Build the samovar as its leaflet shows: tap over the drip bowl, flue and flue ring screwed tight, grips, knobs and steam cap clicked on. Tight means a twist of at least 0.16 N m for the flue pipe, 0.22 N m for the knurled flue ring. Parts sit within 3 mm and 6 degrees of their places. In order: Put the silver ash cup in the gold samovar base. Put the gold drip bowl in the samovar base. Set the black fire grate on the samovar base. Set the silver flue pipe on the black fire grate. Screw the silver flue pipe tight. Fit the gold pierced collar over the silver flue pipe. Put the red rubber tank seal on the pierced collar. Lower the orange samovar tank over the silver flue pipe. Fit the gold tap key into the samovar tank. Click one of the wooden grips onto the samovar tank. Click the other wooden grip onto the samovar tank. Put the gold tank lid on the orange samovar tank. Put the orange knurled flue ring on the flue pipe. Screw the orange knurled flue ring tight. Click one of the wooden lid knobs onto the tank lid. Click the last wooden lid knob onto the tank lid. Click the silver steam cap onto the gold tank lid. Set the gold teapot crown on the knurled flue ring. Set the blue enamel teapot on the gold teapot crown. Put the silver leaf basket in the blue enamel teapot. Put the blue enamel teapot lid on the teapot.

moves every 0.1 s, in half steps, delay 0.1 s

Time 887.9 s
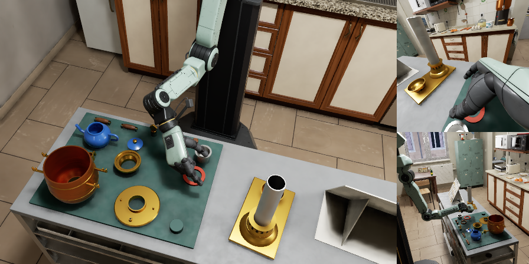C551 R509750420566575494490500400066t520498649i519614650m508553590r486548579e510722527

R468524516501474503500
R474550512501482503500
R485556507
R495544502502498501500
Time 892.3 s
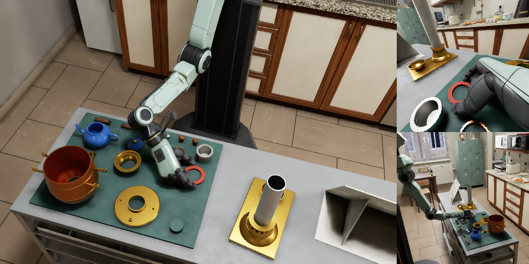C551 R503765422565576504505501400048t520510649i520600650m508553589r486549579e505719522

R498472495t501510500i501490500m500500496
R497464490t501510500m500500496r500500497
R499460491m500500496r500500497
R498462493m500500496r500501497
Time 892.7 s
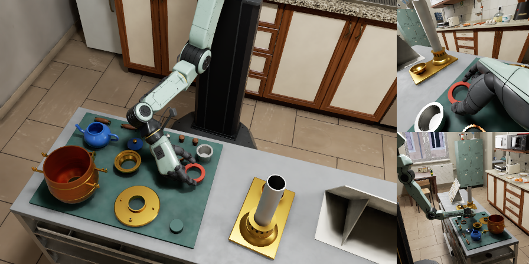C551 R503758421565576504505501400045t520512649i520598650m508553583r486548574e504719521

R500472496t499509499i500491499m500500496r500501497
R503484497t499508499i500492499m500500496r500501497
R503494499t499500500i499499500m500499510r500499508
Rt499500501i499499501
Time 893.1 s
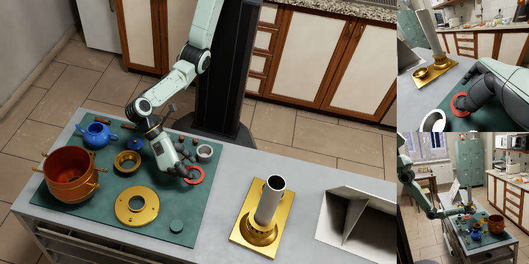C551 R503753420565576504505501400025t520525648i520584649m508553579r486549571e504719520

Rt500502501i500498501m500500509
Rt500505500i500496500
Rt500506500i500494500
Rt500506500i500494500
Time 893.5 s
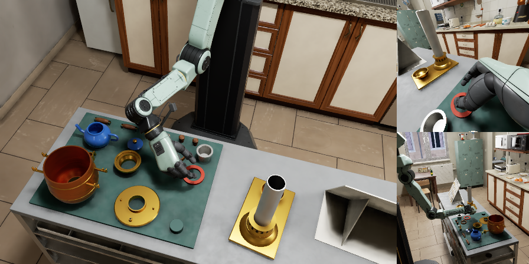C551 R503753420565576504505501400023t520526649i520584650m508552589r486548580e504719520

Rt500505500
Rt500505500i501494500
Rt500505500i501494500
Rt500505500i501494500
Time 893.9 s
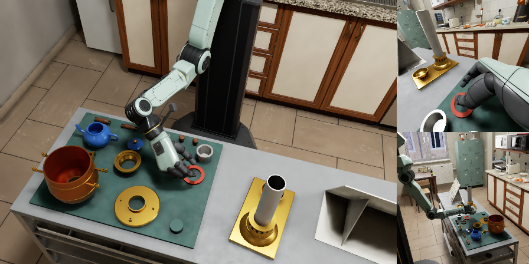C551 R503753420565576504505501400013t520532649i521577650m508552590r486548580e504719520

Rt500505500i501494500
Rt500505500i501494500
Rt499505500i500494500
Rt499505500i500494500
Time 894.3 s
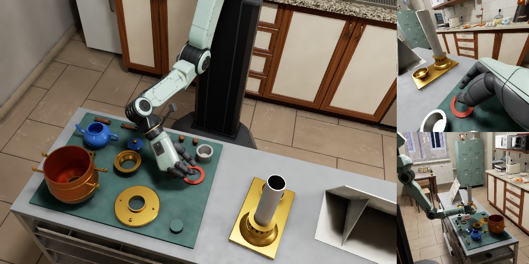C551 R503753420565576504505501400003t520539649i522570651m508552590r486548580e504719520

Rt500506500i501494500
Rt500503500i500497500
Rt500498500i499507500
Rt500493500i498514501
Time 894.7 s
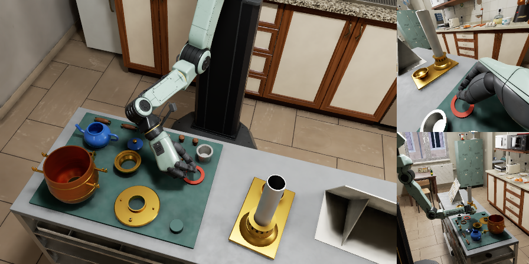C551 R503753420565576504505501400000t519545649i522563651m508552590r486548580e504719520

Rt500490500i498514500
Rt500489500i499512499
Rt500489500i499510499
Rt500489499i499511499
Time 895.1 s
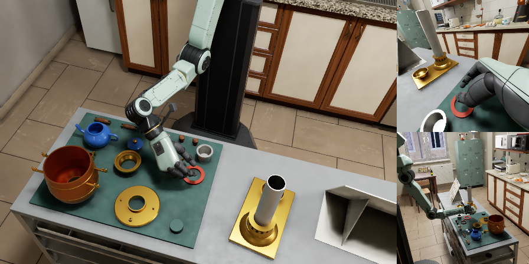C551 R503753420565576504505501400011t519535649i520577651m508552590r486548580e504719520

Rt500489500i499511500
Rt500488500i499511500
Rt501488500i500511500
Rt500488500i500511500
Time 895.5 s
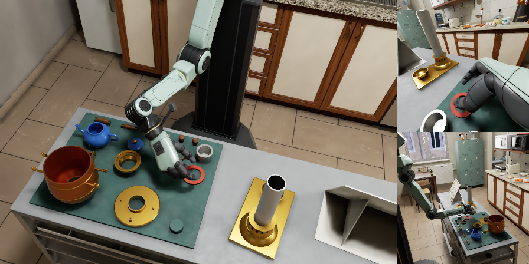C551 R503753420565576504505501400034t519519649i519593650m508552590r486548580e504719520

Rt500489500i500511500
Rt500489500i500511500
Rt500490500i500510500
Ri500506500
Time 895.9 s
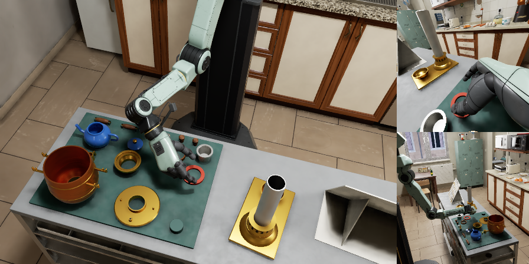C551 R503753420565576504505501400053t519507649i519606650m508552590r486548580e504719520

hold
hold
R500502500
R499506502
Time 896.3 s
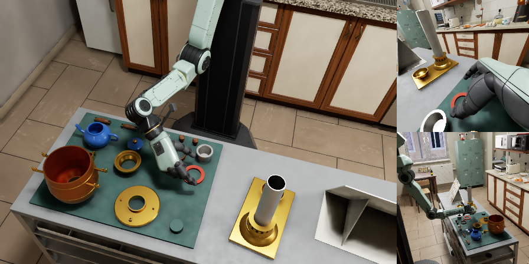C551 R503753420565576504505501400063t519500649i519612650m508552590r486548580e504719520

R498512506
R498516510
R498516510
R498516510
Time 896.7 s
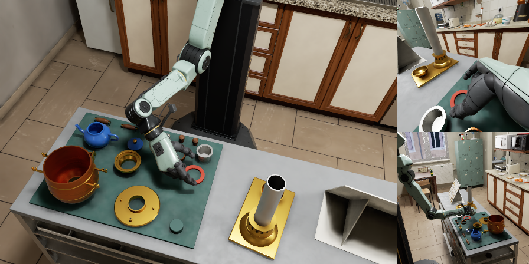C551 R503756422565576504505501400063t519500649i519612650m508552590r486548580e504719521

R498518510
R499518508
R499520504
R497522501
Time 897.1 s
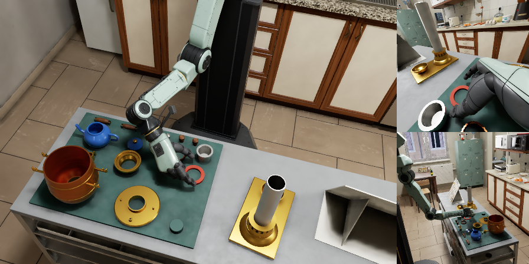C551 R503761423565576504505501400063t519500649i519612650m508552590r486548580e505720522

R499518502
R500510500
R500506500
R500504500
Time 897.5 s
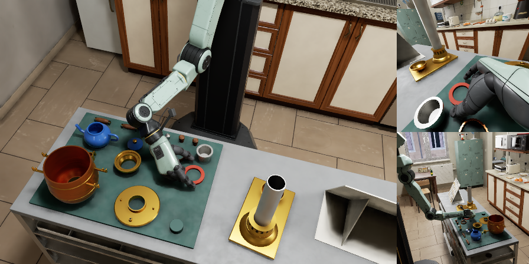C551 R502763423565576504505501400063t519500649i519612650m508552590r486548580e505720522

R500506500
R500508500
R500508500
R500508500
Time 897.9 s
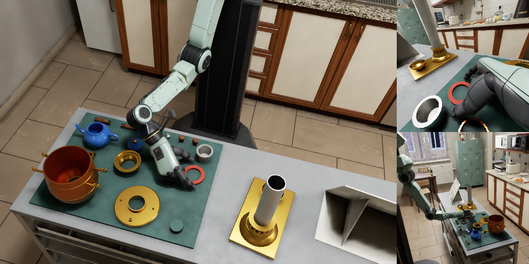C551 R502765423565576504505501400063t519500649i519612650m508552590r486548580e505720522

R500506500
R500504500
hold
R503502499
Rt500501500i500499500
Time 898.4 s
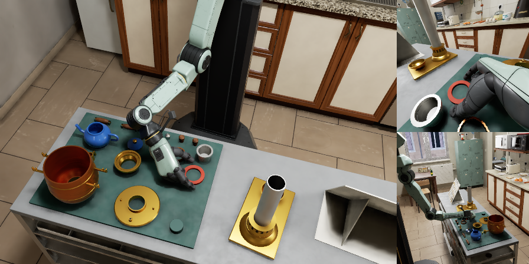C551 R502766423565576504505501400063t520500649i519612650m508552590r486548580e505720522

Rt500505500i500495500m500500498r500500499
Rt500509501i501491501m500499496r500500496
Rt500513501i501487501
Rt500513500i501488500m500500496r500500496
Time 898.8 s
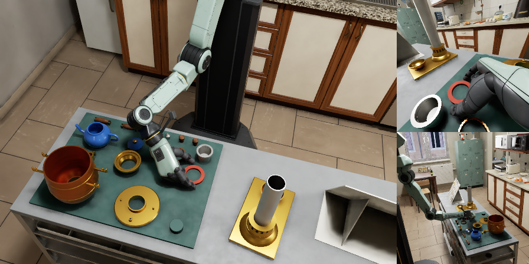C551 R503766423565576504505501400055t521505649i520606651m508552587r486548577e505720522

Rm500500496r500500497
R501502498t499510499i500491499m500500496r500500497
Rt499512499i500489499m500500496r500501497
Rt499513499i500488499m500500496r500501497
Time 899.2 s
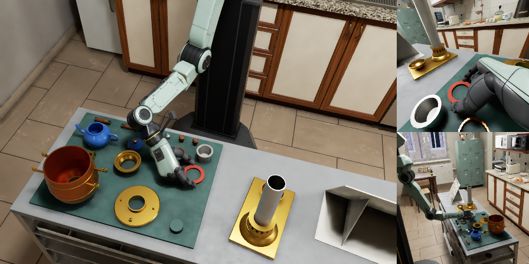C551 R503766423565576504505501400046t521511649i520600650m508552581r486548573e505720522

Rt499513499i500487499m500500496r500501497
Rt499513499m500501497r500501497
hold
hold
R500500500m500501498r500502498
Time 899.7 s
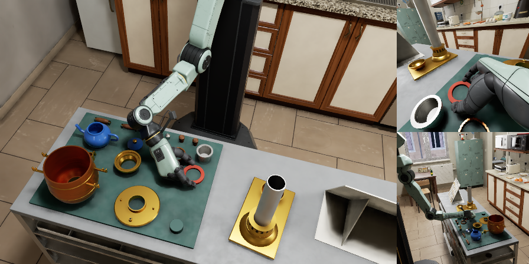C551 R503766423565576504505501400046t521512649i520600650m508553577r486551568e505720522

hold
R500496500
R500494500
R500492500
R500492500
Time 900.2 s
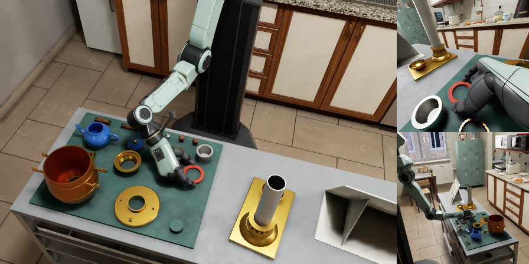C551 R503765423565576504505501400046t520512649i519600650m508554575r486552567e505720522

R500492500
R500492500
R501492498
R501492498
